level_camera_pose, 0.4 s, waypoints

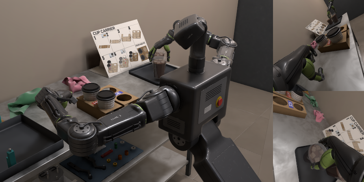R 140 704 1865, 0 100 0, -100 0 0, 88, tips 15 1 125, 21 103 125, 4 105 126, -13 101 122, -27 99 105. L -303 730 1313, 6 93 36, -16 37 -91, 30, tips 16 -16 107, 16 -78 108, 6 -43 74, -10 -40 66, -21 -39 60. Base. Camera 842, 0 44 90, 100 0 0
R535676716500600500400500500088t500500500i500500500m500500500r500500500l500500500 L424683578506593536484537409030t500500500i500500500m500500500r500500500l500500500 B500500500

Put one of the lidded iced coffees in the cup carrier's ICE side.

R528661703500600500400500500073t501530498i499480504m500493501r500497500 L424683578506593537484537409030t500500499l500500499
